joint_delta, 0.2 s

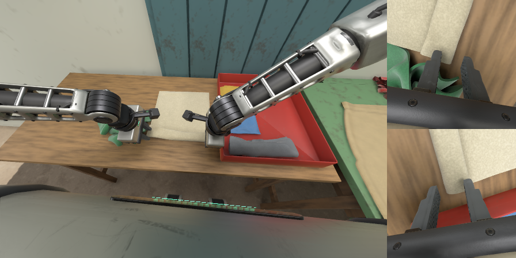R joints 105 13 -129 122 64 -52 27, 344 -28 850, 25 11 -96, 97 2 25, 33. L joints 83 64 -111 135 55 -65 -9, 337 202 849, 24 -10 -96, -97 -4 -24, 28. Torso joints 412. Base. Head 5 58. Camera 109 6 1270, 53 5 -85, 9 -100 0

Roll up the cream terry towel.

R500500500500500500499495 L501500500499502500499500 B500500500
